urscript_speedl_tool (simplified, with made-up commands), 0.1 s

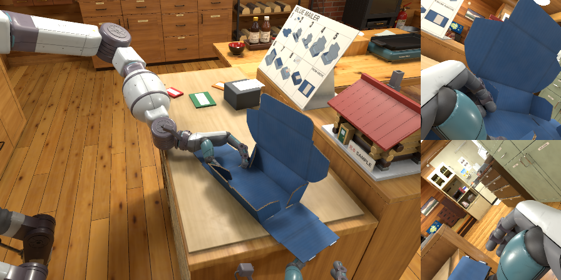R 247 623 401, 53 17 83, 84 0 -54, 43, tips 21 26 153, 30 90 154, 6 90 154. L 71 579 690, 56 43 -71, -83 25 -50, 44, tips 27 -22 153, 30 -86 154, 7 -87 153. Base. Camera 1388, 0 57 82, 100 1 0

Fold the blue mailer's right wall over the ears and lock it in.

right: speedl(in_tool([0.072, -0.001, -0.012, 0.00, 0.00, 0.00]), a=5)
right: rq_move(162)
right: set_thumb([0.000, 0.000, 0.000])
right: set_index([0.000, 0.000, 0.000])
right: set_middle([0.000, 0.000, 0.000])
left: speedl(in_tool([0.000, 0.000, 0.000, 0.00, 0.00, 0.00]), a=5)
left: rq_move(148)
left: set_thumb([0.000, 0.000, 0.000])
left: set_index([0.000, 0.000, 0.000])
left: set_middle([0.000, 0.000, 0.000])
set_base([0.000, 0.000, 0.00])
